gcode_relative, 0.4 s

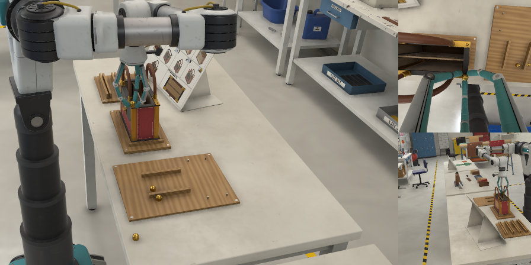R 317 40 158, 1 0 -100, -56 -83 -1, 17, tips 0 -14 200, 12 7 200, -15 9 200. Base. Camera -138 -1256 909, 41 75 -53, 90 -43 8

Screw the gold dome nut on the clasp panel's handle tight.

G91 G1 X0.0 Y-0.3 Z-0.2 A0.1 B0.0 C-44.2 S0.5
M100 (thumb) 0.0 3.6 -1.9
M100 (index) -7.7 -4.6 -2.8
M100 (middle) 5.3 -4.2 -2.2
